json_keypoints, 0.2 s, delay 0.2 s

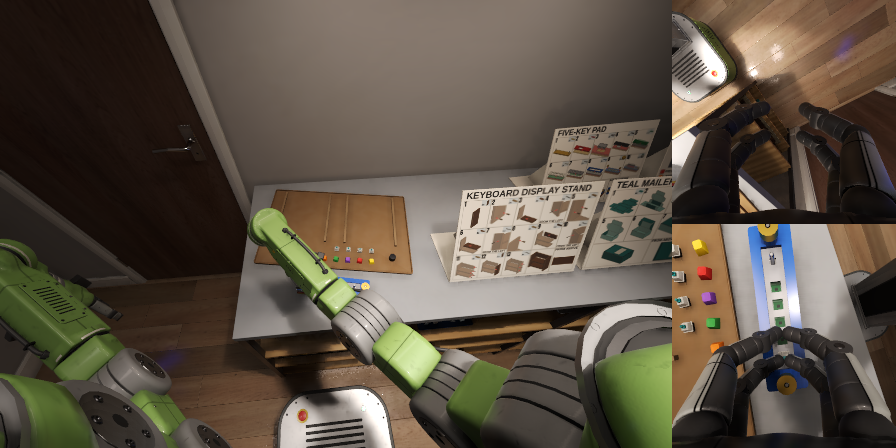R 449 22 61, -12 -39 -91, -95 30 0, 0, tips 18 -9 145, 18 6 144, -18 8 144, -18 -8 144. L 363 535 139, 0 0 -100, 54 84 0, 31, tips 18 23 147, 18 -23 147, -18 -24 146, -18 23 146. Base. Head -6 52. Camera 108 -5 766, 61 -6 -79, -10 -100 0
{"right": {"points": [463.6, 68.3, 170.4, 458.3, 18.8, 60.8, 439.2, 24.9, 60.8], "thumb": [18.4, -8.5, 145.4], "index": [18.4, 6.0, 144.2], "middle": [-18.4, 7.6, 144.4], "ring": [-18.4, -7.9, 144.2]}, "left": {"points": [362.7, 534.6, 259.0, 376.4, 556.1, 139.0, 349.1, 513.2, 139.0], "thumb": [18.4, 23.4, 146.7], "index": [18.4, -23.4, 147.0], "middle": [-18.4, -23.6, 146.4], "ring": [-18.4, 23.0, 146.2]}, "base": [0.0, 0.0, 0.000], "head": [-0.096, 0.909]}

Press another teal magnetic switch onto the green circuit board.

{"right": {"points": [463.8, 68.2, 169.5, 467.8, 15.6, 59.9, 429.9, 27.7, 60.0], "thumb": [18.4, -18.0, 146.7], "index": [18.4, 18.0, 146.2], "middle": [-18.4, 18.4, 146.6], "ring": [-18.4, -18.6, 146.4]}, "left": {"points": [363.1, 534.7, 258.6, 376.8, 556.4, 138.7, 349.5, 513.4, 138.6], "thumb": [19.1, 23.4, 146.6], "index": [18.4, -23.3, 147.0], "middle": [-18.4, -23.7, 146.3], "ring": [-18.4, 23.3, 146.3]}, "head": [-0.097, 0.908]}
